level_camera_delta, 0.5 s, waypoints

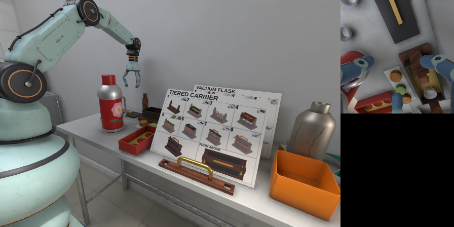R -238 156 1032, -2 100 -5, 99 2 10, 76, tips 0 -46 147, 40 23 146, -40 23 147. Base. Camera 1238, 1 32 95, 100 -3 0

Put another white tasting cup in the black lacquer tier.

R385548510498577505501t500500500i500500500m500500500 B500500500
